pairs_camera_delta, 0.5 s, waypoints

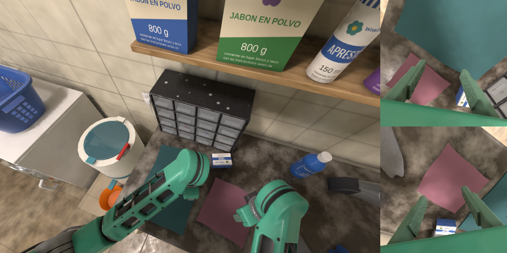R 196 298 543, 0 54 84, -92 33 -22, 73. L 2 233 605, 0 53 85, -1 -85 53, 74. Base. Camera 753, 0 -53 -85

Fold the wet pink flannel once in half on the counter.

R: position x=+18 y=+38 z=+37 rotation rx=+0.4 ry=-13.5 rz=-21.7 grip=-9 | L: position x=+58 y=+40 z=+23 rotation rx=+0.0 ry=+11.1 rz=+17.2 grip=-10 | base forward=+0 left=+0 turn_left=+0.0
